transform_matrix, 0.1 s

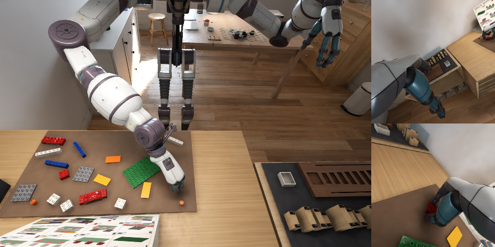R 827 -40 31, 0 0 -100, 85 53 0, 19, tips 22 31 153, 23 85 155, 9 55 93. L 455 544 411, 0 0 -100, -100 0 0, 119, tips 21 13 152, 30 -130 154, 6 -130 154. Base. Camera 1140 -51 748, -66 9 -74, 6 100 6
right matrix: -0.534 0.845 0.000 0.827 0.845 0.534 0.000 -0.040 0.000 0.000 -1.000 0.031; gripper: 0.019; thumb: 0.022 0.031 0.153; index: 0.023 0.085 0.155; middle: 0.009 0.055 0.093
left matrix: -0.001 -1.000 0.000 0.455 -1.000 0.001 -0.001 0.544 0.001 0.000 -1.000 0.411; gripper: 0.119; thumb: 0.021 0.013 0.152; index: 0.030 -0.130 0.154; middle: 0.006 -0.130 0.154
base: 0.000 0.000 0.000

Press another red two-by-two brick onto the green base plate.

right matrix: -0.534 0.845 0.001 0.827 0.845 0.534 0.000 -0.040 0.000 0.001 -1.000 0.031; gripper: 0.011; thumb: 0.022 0.036 0.153; index: 0.024 0.079 0.155; middle: 0.008 0.055 0.093
left matrix: -0.001 -1.000 0.001 0.455 -1.000 0.001 -0.001 0.544 0.001 -0.001 -1.000 0.411
